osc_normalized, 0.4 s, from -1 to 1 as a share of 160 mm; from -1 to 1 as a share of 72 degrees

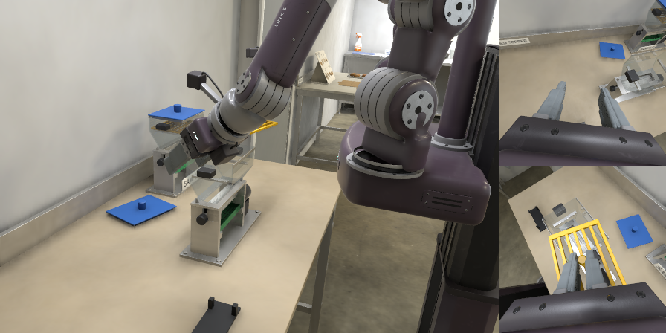R 411 -106 317, 27 60 -76, 91 -42 -1, 15. L 396 276 312, 68 -30 -67, -41 -91 -1, 56. Base. Camera 71 936 570, 28 -90 -34, -95 -32 6

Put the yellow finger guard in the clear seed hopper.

[0.066, 0.408, -0.137, -0.002, 0.000, 0.171, 0.99, 0.004, 0.002, -0.002, 0.000, 0.000, 0.000, -0.19, 0.000, 0.000, 0.000]
